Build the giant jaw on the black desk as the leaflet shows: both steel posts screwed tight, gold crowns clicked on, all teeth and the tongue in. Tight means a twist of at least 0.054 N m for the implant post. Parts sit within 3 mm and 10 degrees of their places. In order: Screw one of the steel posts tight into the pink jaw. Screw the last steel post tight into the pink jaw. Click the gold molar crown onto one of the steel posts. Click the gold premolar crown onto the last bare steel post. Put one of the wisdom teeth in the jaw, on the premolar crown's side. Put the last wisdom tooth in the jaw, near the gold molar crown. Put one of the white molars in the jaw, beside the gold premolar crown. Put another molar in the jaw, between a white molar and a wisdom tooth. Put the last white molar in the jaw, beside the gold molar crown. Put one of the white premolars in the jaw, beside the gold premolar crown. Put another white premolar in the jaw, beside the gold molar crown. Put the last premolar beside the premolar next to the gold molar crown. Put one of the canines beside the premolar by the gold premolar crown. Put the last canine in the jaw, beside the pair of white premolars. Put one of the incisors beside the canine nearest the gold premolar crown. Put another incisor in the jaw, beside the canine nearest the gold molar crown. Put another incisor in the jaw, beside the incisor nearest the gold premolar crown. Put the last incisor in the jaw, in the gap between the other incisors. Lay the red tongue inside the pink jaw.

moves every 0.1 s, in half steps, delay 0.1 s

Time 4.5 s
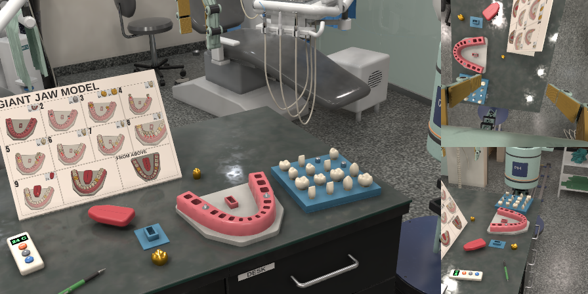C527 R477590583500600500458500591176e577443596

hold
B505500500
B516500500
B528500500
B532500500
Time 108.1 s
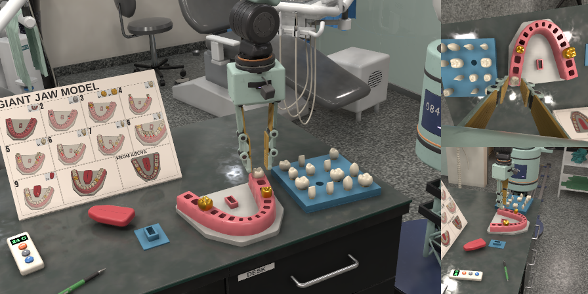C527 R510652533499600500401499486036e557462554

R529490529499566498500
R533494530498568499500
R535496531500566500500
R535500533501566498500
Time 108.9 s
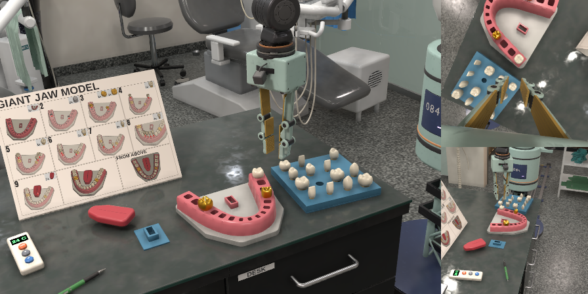C527 R523650545499600499431500573036e561455561

R526516524501566498500
R518518516502556499500
R508516508502530499500
R503508503
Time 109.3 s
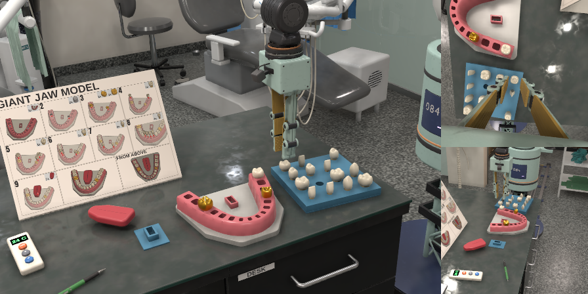C527 R528653549499600500467500595036e560455562

R500502500501500498500
R500500500
hold
hold
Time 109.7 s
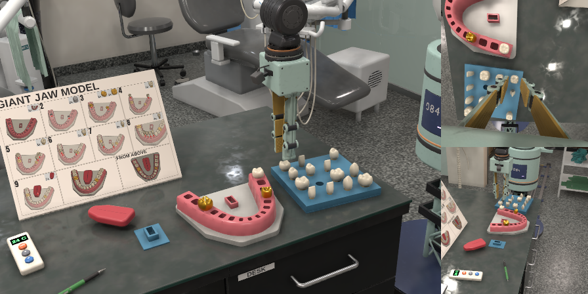C527 R528654550500600500468500595036e560456562

R500530500
R500556500
R500554500
R500524500
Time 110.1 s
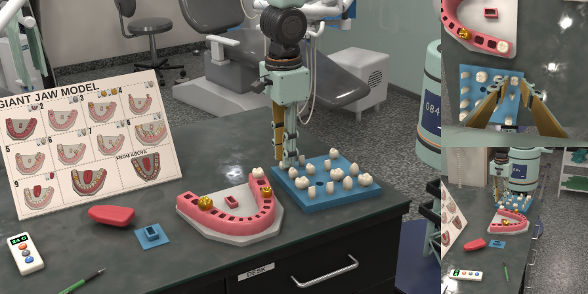C527 R528661550501600500468500595036e556461560

R502504501
hold
hold
hold
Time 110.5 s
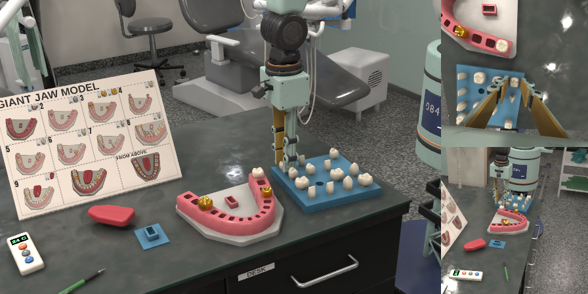C527 R529663550500600500468500595036e553463559

R500500500500500500463
hold
hold
hold
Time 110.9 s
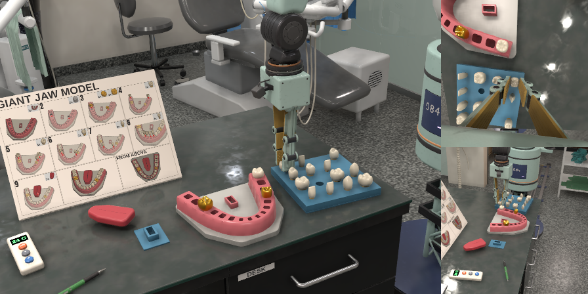C527 R529663550500600500468500595027e553463559

hold
hold
R500478500
R500440500
R488414492500510500500
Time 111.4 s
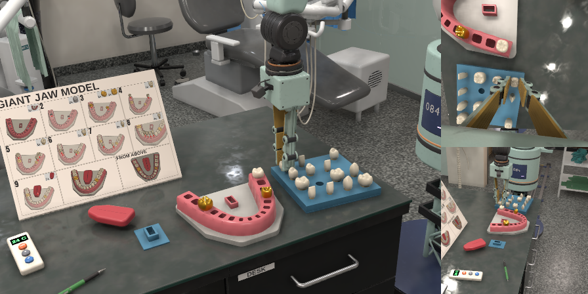C527 R528662550500600500468500595026e554462560

R467420478500528500500
R440444462501542498500
R418468450501548498500
R406484443501548498500
